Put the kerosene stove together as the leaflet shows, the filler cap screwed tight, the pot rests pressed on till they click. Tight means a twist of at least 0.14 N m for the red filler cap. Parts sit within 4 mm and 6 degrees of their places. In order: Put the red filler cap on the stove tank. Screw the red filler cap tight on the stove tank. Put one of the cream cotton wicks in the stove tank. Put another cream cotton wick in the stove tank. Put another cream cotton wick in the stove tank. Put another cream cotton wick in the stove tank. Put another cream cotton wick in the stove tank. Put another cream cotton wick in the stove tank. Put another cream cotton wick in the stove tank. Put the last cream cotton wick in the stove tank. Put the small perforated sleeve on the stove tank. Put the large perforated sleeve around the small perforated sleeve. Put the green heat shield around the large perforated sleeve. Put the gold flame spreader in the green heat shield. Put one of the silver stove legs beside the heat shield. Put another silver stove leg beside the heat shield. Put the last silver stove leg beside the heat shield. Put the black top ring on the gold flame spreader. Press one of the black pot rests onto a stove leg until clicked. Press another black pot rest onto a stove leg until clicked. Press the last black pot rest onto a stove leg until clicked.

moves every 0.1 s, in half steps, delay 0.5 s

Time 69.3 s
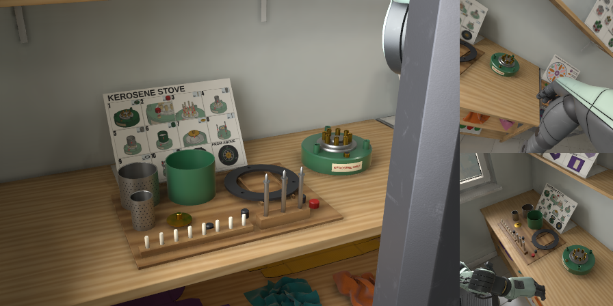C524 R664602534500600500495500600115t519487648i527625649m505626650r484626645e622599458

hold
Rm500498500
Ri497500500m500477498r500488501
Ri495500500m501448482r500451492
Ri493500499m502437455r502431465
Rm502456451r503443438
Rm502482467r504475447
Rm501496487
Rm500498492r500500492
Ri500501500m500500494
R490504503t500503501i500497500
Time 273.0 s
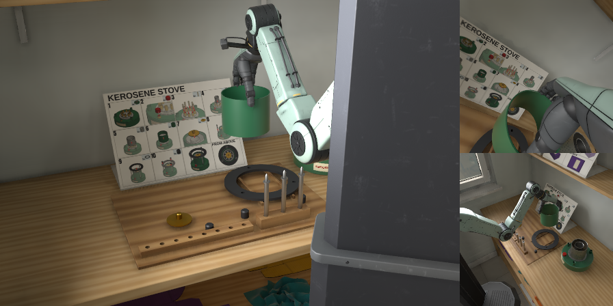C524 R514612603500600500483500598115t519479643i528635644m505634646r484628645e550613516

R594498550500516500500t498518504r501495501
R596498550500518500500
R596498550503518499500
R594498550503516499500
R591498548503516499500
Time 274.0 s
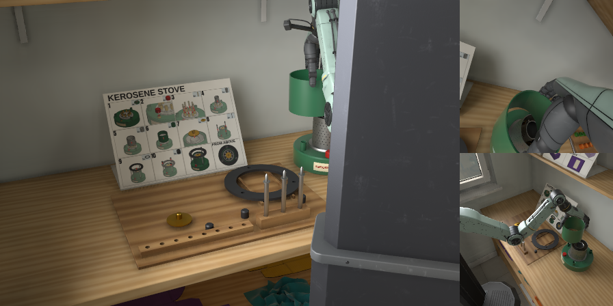C524 R566608630500600499513501599115t519479643i528634644m505633646r484627645e572603532

Rt498517504i498481506
hold
hold
R501504498499500502500
R502510496
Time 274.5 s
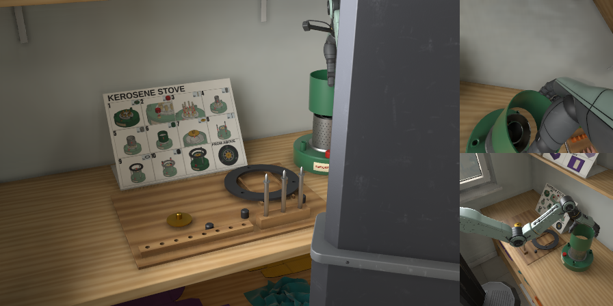C524 R581612638500600500522500598115t519479643i528634644m505633646r484627645e578600535

R501520498
R500530500
R501548498
R501562498t499517503i497481505
R501572498
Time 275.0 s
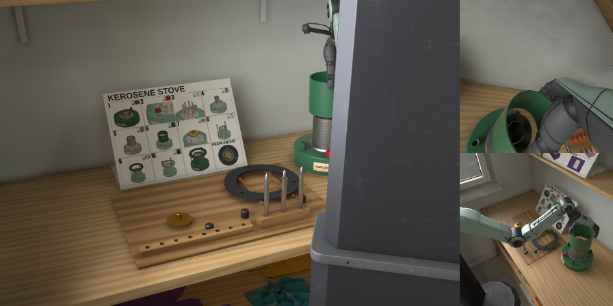C524 R580613638500600500522500598115t519478643i528634644m505633646r484627645e578601534

R500576500
R500568500
R501554498
R501536498502500501500t496515503r502495502
R501524498
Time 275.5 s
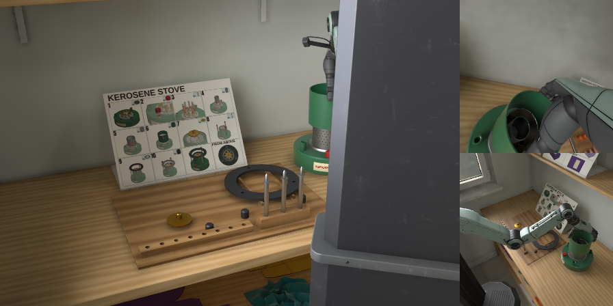C524 R581624637499600500522500598115t519479643i528634644m505633646r484627645e578605530

R501512498
R500502500
hold
hold
hold
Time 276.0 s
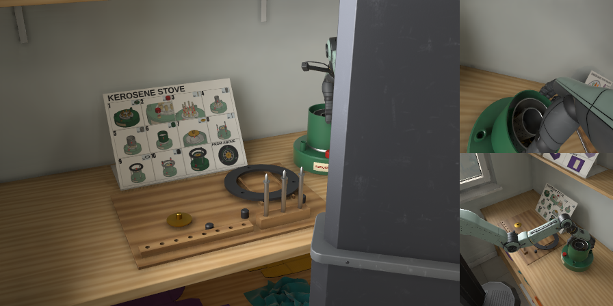C524 R581641637499600500522500598115t520479643i527634644m505633646r484627645e578610525

R500500500t497512503i499486505m501491502r501497501
Rt499504501i499495502m500497501r500499500
Rt500500499i500500499m500501500r500501500
Rt500499499i500500499m500500499
Ri500500499m500501499r500501499
Rt500499500i500501500m500501499r500501499
Rt498498499i500503499m500503498r500503498
Rt501494495i499506495m500507494r500508495
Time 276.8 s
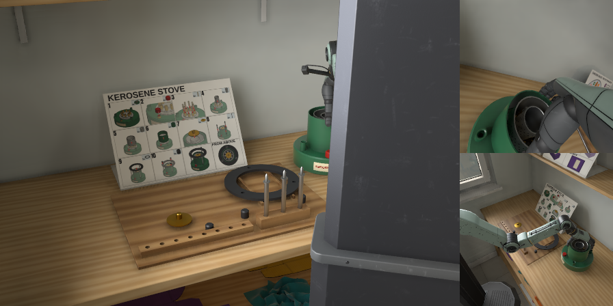C524 R581643637499600500522500598115t520478643i528635644m505634646r484627645e578610524

R500500500t500491494i500507494m500508493r500513491
Rt500494496i500504496
Rt499498499r500508494
hold
R500496500
R500482500
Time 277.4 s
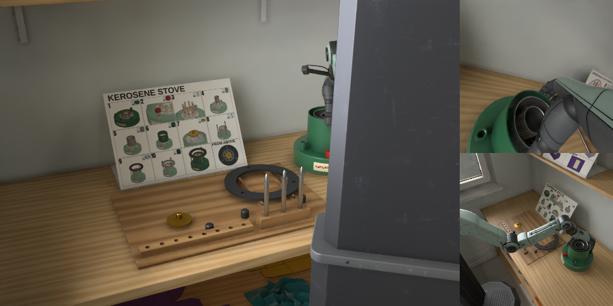C524 R581643637499600500522500598115t520474640i527639641m505638643r483632643e578610524

R500468500
R500466500
R500472500
R500484500
hold
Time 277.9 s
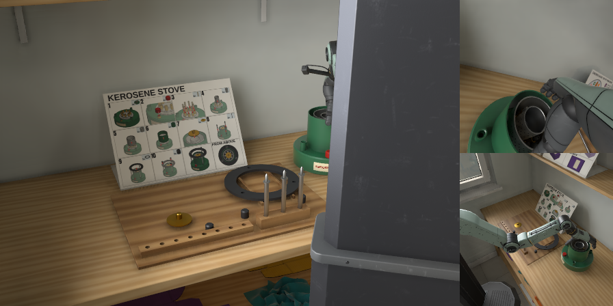C524 R581642637499600500522500598115t519468637i527643637m505644638r483645634e578610525

hold
hold
Rt500502501i499498502m500491502r500498501
Rt502507505i496492507m500457502r499478504
Rt502512508i494486509m501423480r501427493
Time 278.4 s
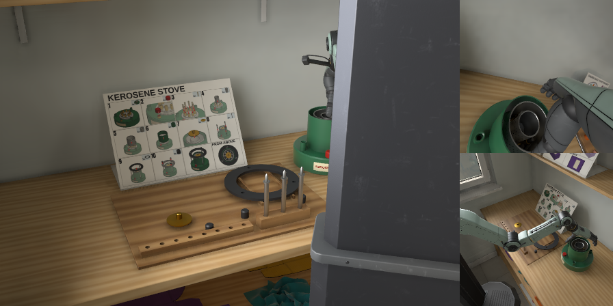C524 R581635637499600500522500598115t519468637i527643637m505644638r483645634e578609526

Rt498516509i494485509m503427456r503414463
Rt500512506m504458455r503439445
Rt499507503r503478457
Rm500497490
Rm500499496r500499494
hold
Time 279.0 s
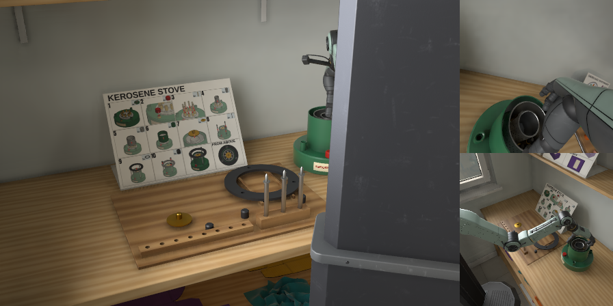C524 R581635637499600500522500598108t521477643i522633645m504578628r484589634e578609526

hold
R487490488500498500500t500506501i500491502
R473480476500494500500t500509501i500488502
R452476459500490500500t500511500i500487501
R434476445500486500500t500510500i500489500
R421480435498484499500t500510500i500490500
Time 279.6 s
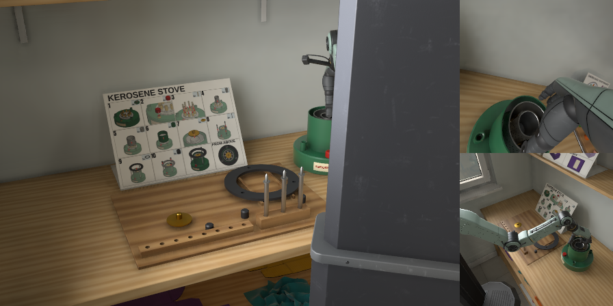C524 R581635637499600500522500598082t520487648i520626648m508553590r486549580e578609526

R416488431498482499500t500510500i500490500
R415496428498482499500t500511500i500490500
R415500428497482501500t500511500i500490500
R415500428497482501500t500511500i500490500
R415500428497480501500t500511500i500489500
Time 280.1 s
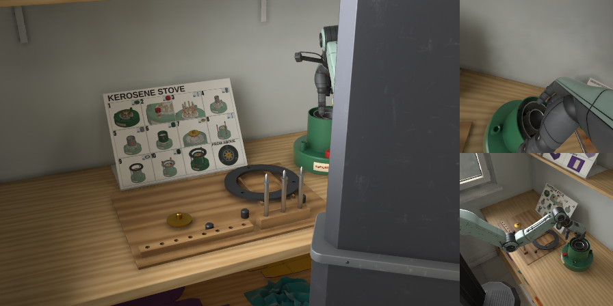C524 R571630629499600501515499599061t520500648i520609650m508552590r486548580e575613522

R415502428497480501500t500510500i500489500
R413502428497482501500t500509500i500489500
R413502428498482499500t500509500i500496500
R413502428498482499500t500504500i500496500
R415506428497482501500t501504499i501493499m500500499r500500499
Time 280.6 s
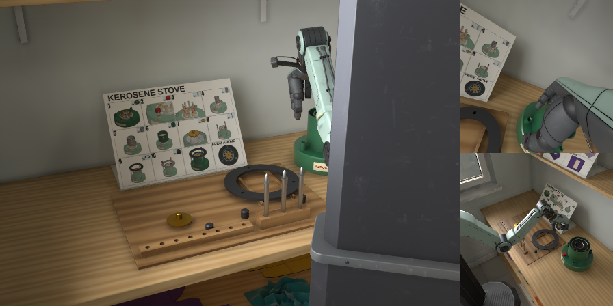C524 R548628610500600501498499600037t520517649i520593650m508552590r486548580e567620510

R415512428497480501500t500499500i500499500m500500501
R416524431499482502500t500502500i499500500m500500501
R420534432499482502500t500507499i501494499m500500499r500500499
R423544434497482501500t499500500i500501500m500501500r500500501
R424550437499484502500t500501500i500499500m500501500r500500501
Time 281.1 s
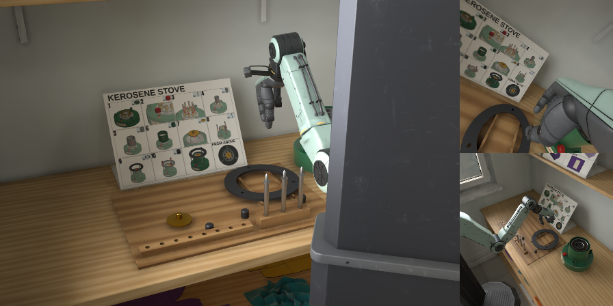C524 R524629590500600501481499598017t520531649i520581650m508552589r486548580e560625499

R426554437499484502500t500498501i499504501m500500501
R426556437500484500500
R426556437500484500500
R426554437499484502500
R427554440499484502500
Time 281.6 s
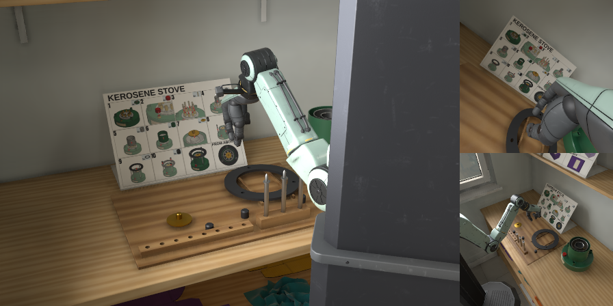C524 R501636571500600500464500593009t520535648i521575649m508552589r486548579e557629487

R429556441499484502500
R436550446499486502500
R449546455499490502500
R469538474499494502500
R489532491
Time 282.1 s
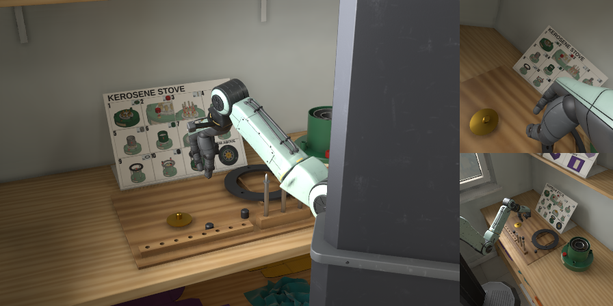C524 R481651553501600500451500587013t520533649i520579650m508553590r486549580e556631477

R498518499
hold
hold
R504516500
R508532497
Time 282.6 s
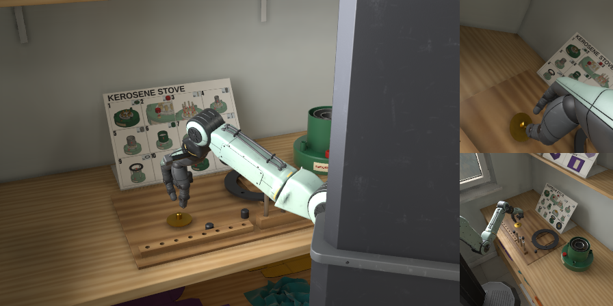C524 R465665540501600500441500581013t520533649i520579650m508553590r486549580e555632473

R507536499
R503528499
R500514500
R500504500
hold
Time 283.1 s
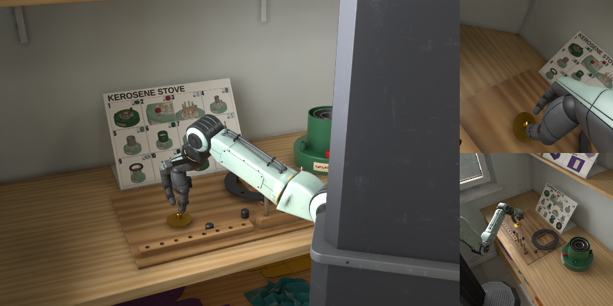C524 R465668540500600500441500581013t520533649i520579650m508553590r486549580e556632472

Rt500503500i500498500
Rt500506500i501494500
Rt500506500
Rt500505500i501493500
Rt500505500i501494500
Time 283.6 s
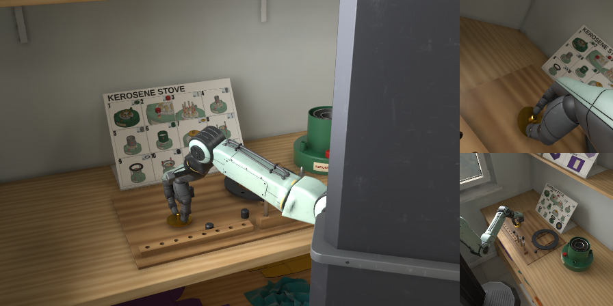C524 R466674540500600500441500581013t520533649i520579650m508553590r486549580e558632471

Rt500505500i501493500
R502500501t500502499i500496499
R505486504t500507497i501492497m500500498r500500498
R511466509500502500500t501512496i502488495m500499496r500500496
R531450526500506500500t501514495i502487495
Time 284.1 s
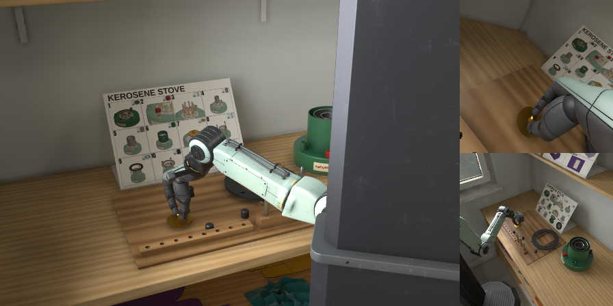C524 R466674540500600500441500581004t520540649i521573651m508552590r486549580e558632471

R550444542500510500500t502514496m500500496r500500496
R560440553500514500500m500500496r500500497
R565436557500514500500t502513497m500500496r500500497
R565434557499514497500m500500496r500501497
R565434557499514497500
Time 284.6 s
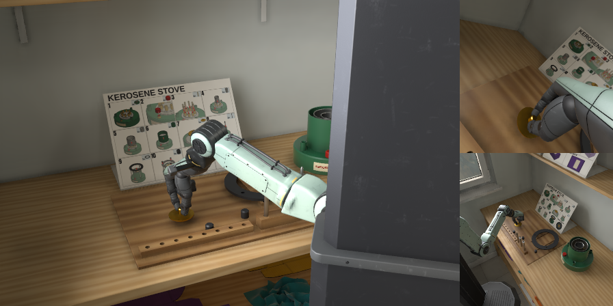C524 R468669542500600500442500581001t519540649i522570650m508552587r486549577e558632471

R565434557501514498500t502513496m500500496r500501497
R565434557501516498500
R568436556501514498500m500501497r500501497
R567436558500514500500
R569440559500516500500
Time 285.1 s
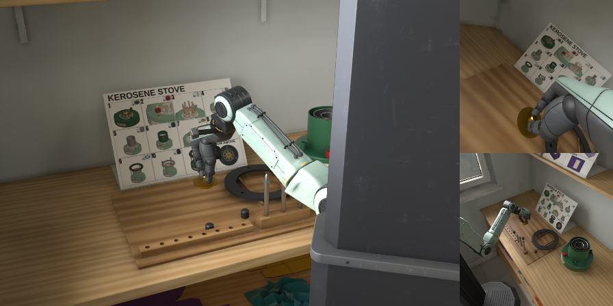C524 R485652556500600500453500588001t519541649i521570650m508552581r486549572e559632476

R570444561501516498500
R573458565499516497500m500501499r500501499
R579470567499516497500
R582484568501518498500
R581494570503518499500
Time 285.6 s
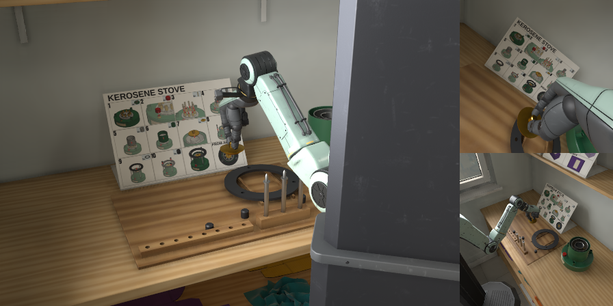C524 R504634572499600500465499594001t519541649i521570650m508553577r486551568e558629486

R581498570501518498500
R582498568501518498500
R581498570503518499500
R581500570502518501500
R582500568500518500500
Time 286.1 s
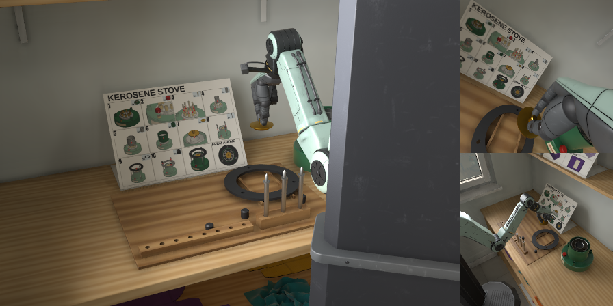C524 R525626590500600500481500598002t519541649i521570650m508554576r486552567e560624500

R582500568503518499500
R581500570503518499500
R581498570503518499500
R581498570503518499500
R580500568503518499500
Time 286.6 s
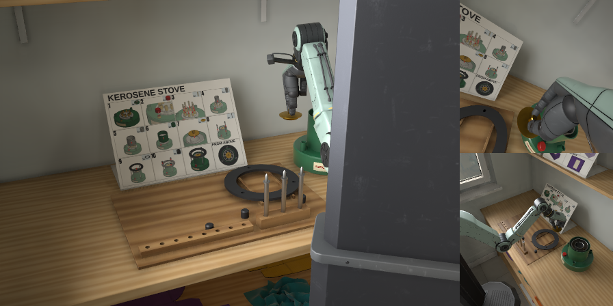C524 R548626609499600499498501600002t519541649i521570650m508554576r486552567e566620510

R570504561503516499500
R556510549503512499500
R532518528
R511524511503504499500
R501516503
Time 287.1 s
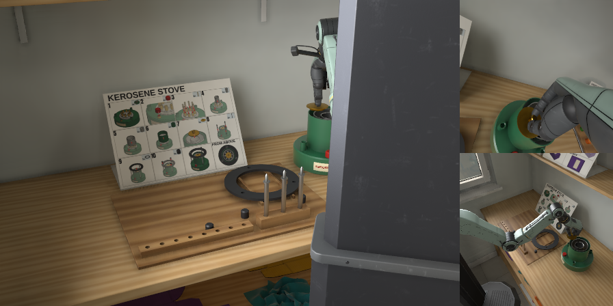C524 R571626629500600499514501599002t519541649i521570650m508554576r486552567e574612523

hold
hold
hold
hold
R498500499
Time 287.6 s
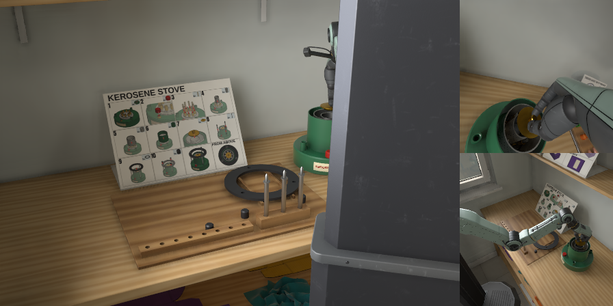C524 R582630637500600500522501597002t519541649i521570650m508554576r486552567e578607528

R496500498
hold
hold
hold
R501514498503500499500
R499526497505500498500
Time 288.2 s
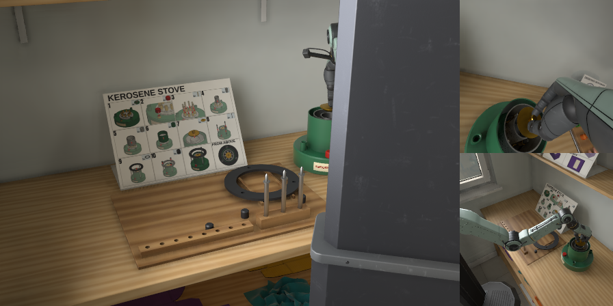C524 R581630638500600500523500597002t519541649i521570650m508554576r486552567e578607528

R499524497
R500516500
R500518500502500501500
R501516498
R501508498
R500502500
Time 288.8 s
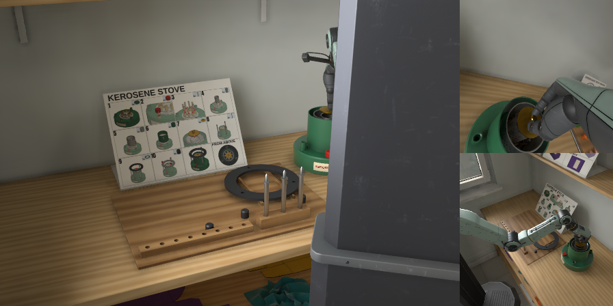C524 R581633637501600502522498597002t519541649i521570650m508554576r486552567e578609526

hold
hold
Rt501507498i501494498
Rt501500500i500499500
Rt500499500i500501500
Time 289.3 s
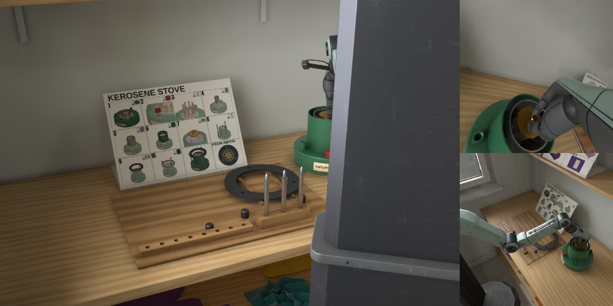C524 R581637637500600503522497597002t519541649i521570650m508554576r486552567e578611524

Rt500499500
Rt500499500
Rt500498500i500501500
Rt500495500i499505500m500500501r500500501
Rt500493500i499507499m500501504r500498506
Rt500493500i499504499m500498508r500497508
Rt501494500i500501500m500496507r500497508
R500490500m500499507r500499506
R500470500t501498500m500500506r500500504
R494460482499498497500t500501500i500501500m500501504
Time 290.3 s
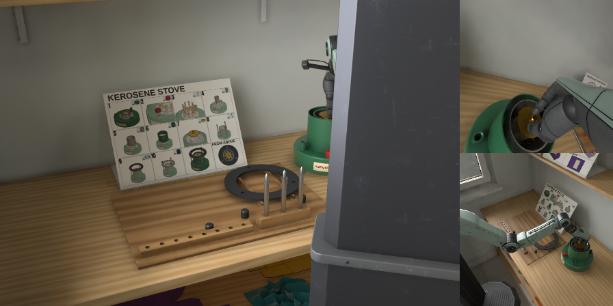C524 R581637637500600503522497597006t519539648i521574650m508554576r486552567e578611524

R481468451498494495500
R470482425499490491500t500502500r500500501
R462492409497490490500m500500501
R459500401497490490500
R461502400498488488500
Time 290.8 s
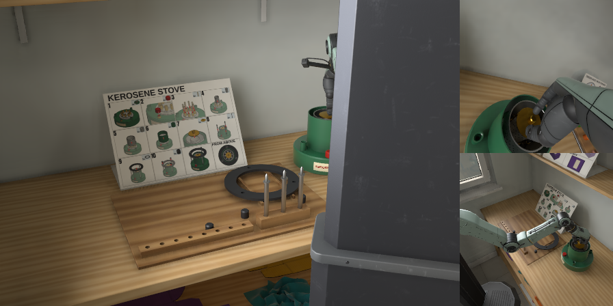C524 R581635637500600503522497597015t520531648i521578650m508552587r486548578e578610525

R461504400496488490500
R461502400494490489500
R459502399496490490500
R459504401496488490500
R459506399496488490500
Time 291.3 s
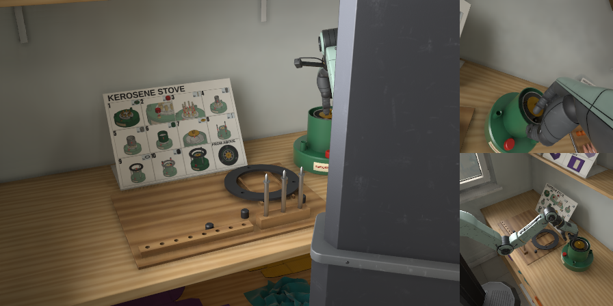C524 R573630617508600504514495599013t520533648i521579650m508552590r486548580e574620512

R459508399496488490500
R460510402496488490500
R460514402496490490500
R460516402496490490500
R461516400496488490500
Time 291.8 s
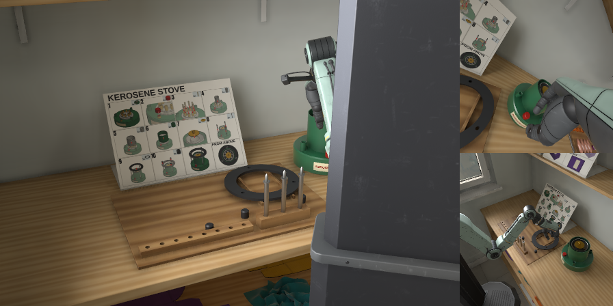C524 R563630590518598504503496600013t520533648i521579650m508552590r486548580e570629492

R464516408496490490500
R468518420497492492500
R477522445498494495500
R489528474
R497524492
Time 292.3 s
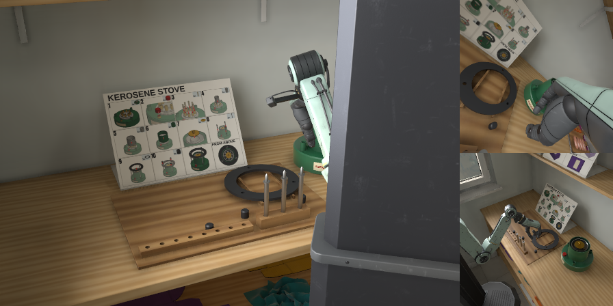C524 R553633562528596505493497600013t520533648i521579650m508552590r486548580e571634471

R499512497
hold
hold
hold
R500514500
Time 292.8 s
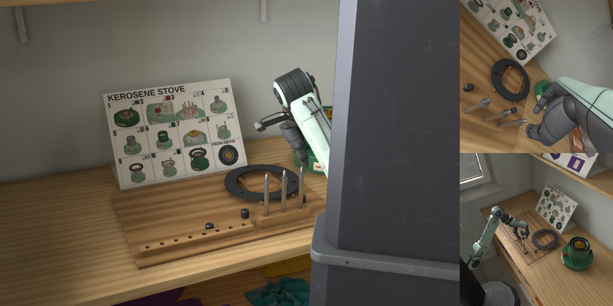C524 R546638545534594506486499599013t520533648i521579650m508552590r486548580e577635458

R500530500
R501540498
R501544498
R501536498
R500524500
R500512500
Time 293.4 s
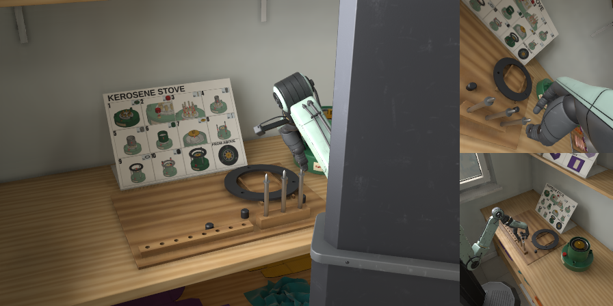C524 R546641544534594505486500599013t520533648i521579650m508552590r486548580e578635457

hold
hold
Ri500498500
Rt499504500i500495500
Ri500495500
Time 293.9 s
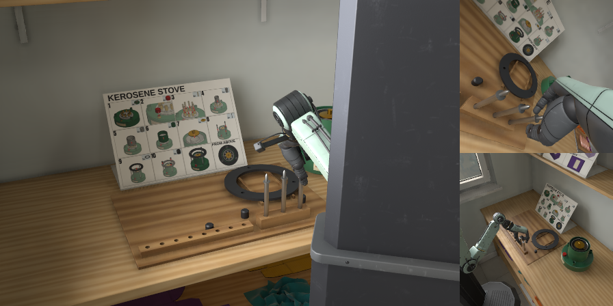C524 R546650544534594505486500599013t520533648i521579650m508552590r486548580e582635452

R500500500498500499500t500504500i501495500
Rt500503500i501495500
Rt500503500i501495500
Rt500503500i500495500
Rt500503500i500495500
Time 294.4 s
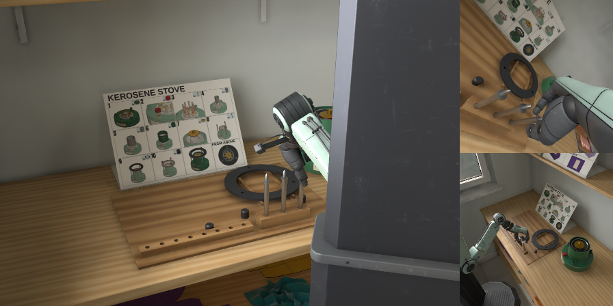C524 R546651544534594505486500599010t520535648i521576650m508552590r486548580e582635451

Rt500504500i501495500
Rt500503499i501496498
Rt501509497i502490496m500500497r500500497
Rt502516494i503484493m500499496r500500496
R500496500t502517495i503484494m500500496
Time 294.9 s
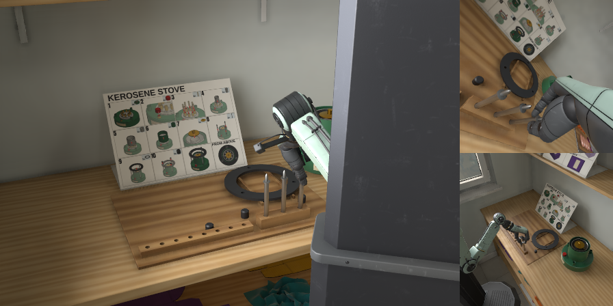C524 R546651544534594504486500599002t520540648i522569651m508552590r486548580e582635452

R500480500i502484494m500500496r500500497
R499458502t501510497i501489496m500500496r500500497
R502438512500498500500t501505498i500494498m500500496r500500497
R504424528500494500500t501507498i501493498m500500496r500501497
R505422552500490500500t501509498i501491497m500500496r500501497
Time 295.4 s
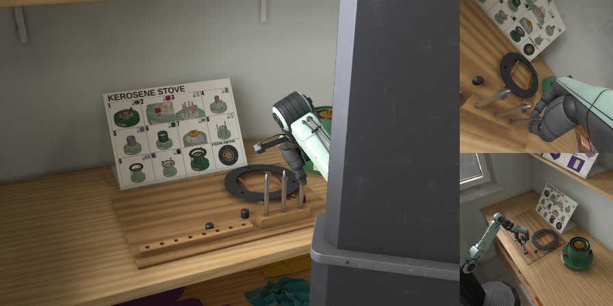C524 R546651544534594504486500599000t520542648i523566650m508552586r486548576e582635452

R507428572500488500500t501511497i501489496m500500496r500501497
R510430582500488500500t502513496i502487495m500501497r500501497
R510432582501486498500t502514495i502485494
R510432580501486498500t503516495i503484494m500502499r500501498
R510432580500486500500m500501499r500502499
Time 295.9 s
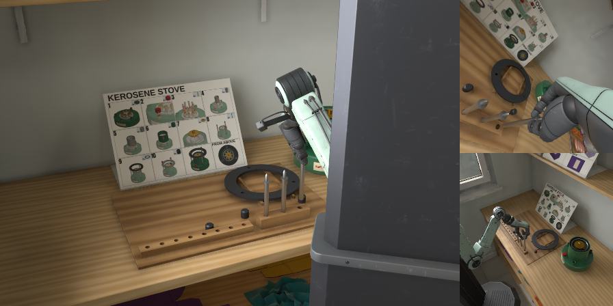C524 R546636548533594506482500598000t520541648i523566650m508552580r486549572e576635459

R508430581502486501500
R510432582502486501500t502515495
R513438585502484501500
R516446589502484501500
R520458593502484501500
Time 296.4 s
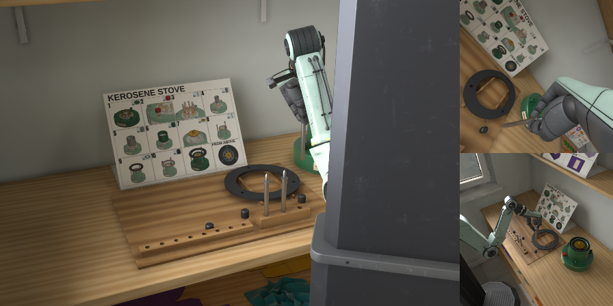C524 R549617571533594510470500595000t520542648i523566650m508554576r486551568e565630486

R526472595502482501500
R531486599502482501500
R533496600504482502500
R533500600504480502500
R533502600504480502500
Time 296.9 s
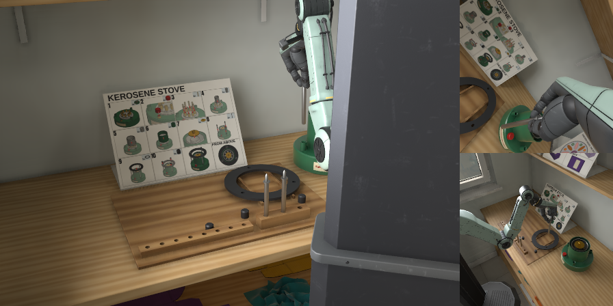C524 R552600595531594515456500590000t520543648i523566650m508554576r486552568e563618513

R533502600504482502500t504515495
R533502600504482502500
R537508595504482502500
R540516588504482502500
R544532577504484502500
